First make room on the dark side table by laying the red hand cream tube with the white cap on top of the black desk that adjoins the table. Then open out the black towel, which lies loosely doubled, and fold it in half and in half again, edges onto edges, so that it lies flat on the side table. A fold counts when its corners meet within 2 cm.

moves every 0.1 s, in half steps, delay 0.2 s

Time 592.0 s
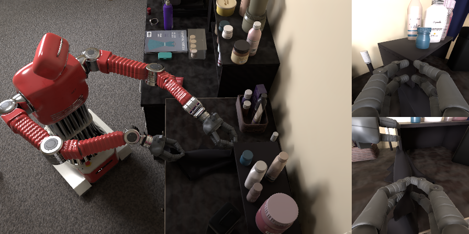C556 R501805405588543483481500402000t518496647i518506648m482505645r482480646e368783399 L557787409569521431429501429008t518514647i518489647m482490646r482510646e469793514

Lt501493498
Lt501493498
Lt501492498
hold
Lt501492497
hold
Lt500492497
hold
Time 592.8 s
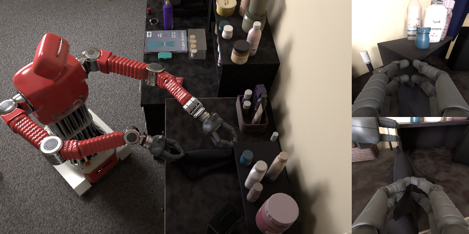C556 R501805405588543483481501402000t518496647i518506648m482505645r482480646e368783399 L557787409569521431429501429007t519512647i518489647m482490646r482510646e469793514

Lt500492497
hold
hold
Lt500491497
hold
hold
hold
hold
hold
hold
Lt500491497
hold
hold
hold
hold
hold
Lt500490496
hold
hold
hold
hold
Lt501491497
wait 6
Lt500491496
hold
hold
hold
hold
R489496501
R487496502 L511496510
R487496502 L513496509t499491497
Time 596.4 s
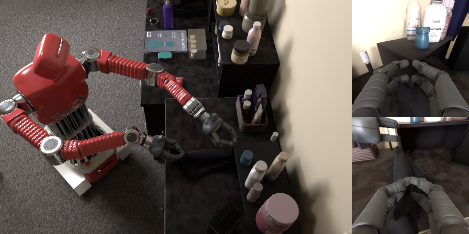C556 R500805405588543483481501402000t518496647i518506648m482505645r482480646e368783399 L557787409569521431429501429005t519511646i518489647m482490646r482510646e468792514

L513498509
R488496499 L513498509
R487496500 L515500508
R487496500 Lt500490496
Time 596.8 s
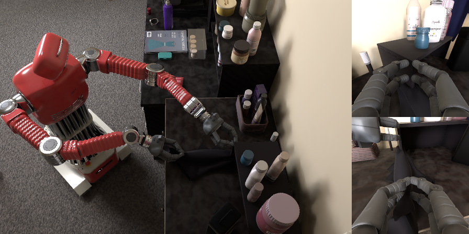C556 R500805405589543483481501402000t518496647i518505648m482504645r482480646e367783398 L557787409569521431429501429006t518511647i518489647m482490646r482510646e468792514

R488496499
R488496499
Lt500490496
L513502509
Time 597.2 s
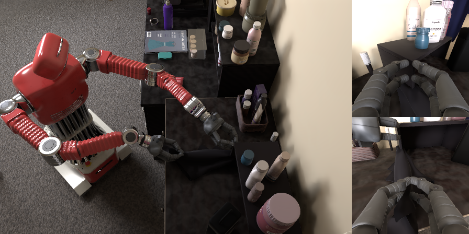C556 R499805405589543483481501402000t518496647i518505648m482504645r482480646e367783398 L557786409569521431429501430006t518511647i518489647m482490646r482510646e468792514

hold
Lt501490497
R496498500 L511502508
R501498502 L508502507
R504498503 L506502508t500490497
R507496501r500533483 L506500508
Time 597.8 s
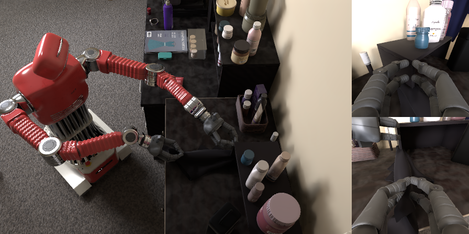C556 R500805405589543483480501402000t518496647i518505648m482504645r482480646e367783398 L557787409569521431429501430006t519511647i518489647m482490646r482510646e468792514

R508498503 L506500508
R508498503 L503498507
R511498504 L501496506
R512500507 L501496506t500493497
